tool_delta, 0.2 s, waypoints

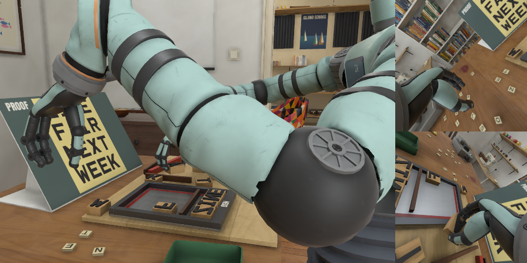R -62 231 796, 1 100 0, -84 1 -54, 39, tips 12 14 104, 18 65 105, 3 66 105. L -197 112 418, 0 100 0, 96 0 -29, 34, tips 12 -16 105, 18 -63 105, 3 -63 105. Base. Camera 313, 0 17 99, 100 0 0

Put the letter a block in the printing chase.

R522513500499500518486t501514497i500491498m500496499 L500500500500500500501t500500500m500500500 B500500500
